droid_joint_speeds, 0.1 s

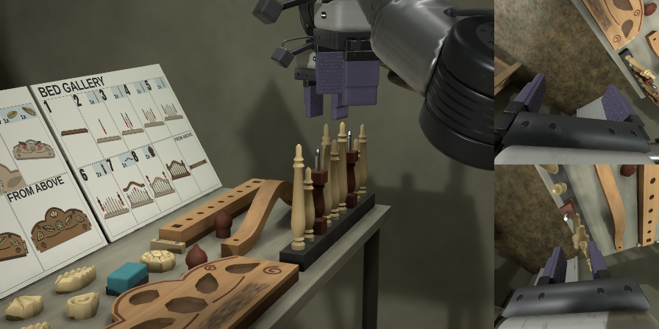R joints 67 81 -44 124 101 -111 4, 361 -415 225, 0 0 -100, 64 -77 0, 38. L joints 95 2 -65 89 96 -115 90, 442 -77 304, 0 0 -100, 0 -100 0, 94. Torso joints 280. Base. Camera 729 793 419, -18 -96 -22, -98 19 -1

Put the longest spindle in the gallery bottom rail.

[-0.22, 0.09, -0.11, 0.07, -0.18, 0.29, -0.07, 0.59, 0.00, 0.00, 0.00, -0.01, -0.01, 0.00, -0.01, 0.00, 0.000, 0.000, 0.000, 0.00]
